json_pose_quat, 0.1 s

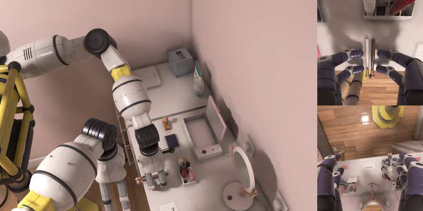R 550 -291 1087, 0 0 -100, -7 100 0, 202, tips 29 -117 235, 29 116 235, -29 116 235, -29 -116 235. L 681 -83 768, 0 0 -100, 17 -99 0, 41, tips 29 33 211, 29 -33 211, -29 -33 210, -29 33 211. Camera 736 -968 2301, 0 66 -75, 99 -9 -7
{"right": {"position": [0.550, -0.291, 1.087], "rotation": [0.000, 0.033, -0.999, 0.000], "gripper": 0.202, "thumb": [0.029, -0.117, 0.235], "index": [0.029, 0.116, 0.235], "middle": [-0.029, 0.116, 0.235], "ring": [-0.029, -0.116, 0.235]}, "left": {"position": [0.681, -0.083, 0.768], "rotation": [0.001, -0.996, -0.086, 0.000], "gripper": 0.041, "thumb": [0.029, 0.033, 0.211], "index": [0.029, -0.033, 0.211], "middle": [-0.029, -0.033, 0.210], "ring": [-0.029, 0.033, 0.211]}}

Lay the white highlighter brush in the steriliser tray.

{"right": {"position": [0.550, -0.290, 1.087]}, "left": {"position": [0.682, -0.083, 0.760], "rotation": [0.000, -0.996, -0.086, -0.002], "gripper": 0.040}}
